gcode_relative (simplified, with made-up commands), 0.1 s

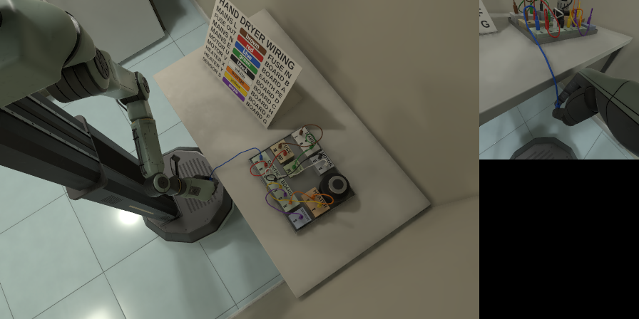R 207 -168 802, 29 34 -89, 63 -77 -8, 0, tips 18 45 148, 22 69 150, 8 53 80, -13 49 72. Base. Camera 280 -512 2045, 5 28 -96, 90 -43 -8

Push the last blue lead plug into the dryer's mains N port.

G91 G1 X-0.4 Y-0.1 Z2.7 A0.0 B0.0 C0.0 S0.6
M100 (middle) 0.0 0.1 -1.2
M100 (ring) 0.0 0.4 -1.4
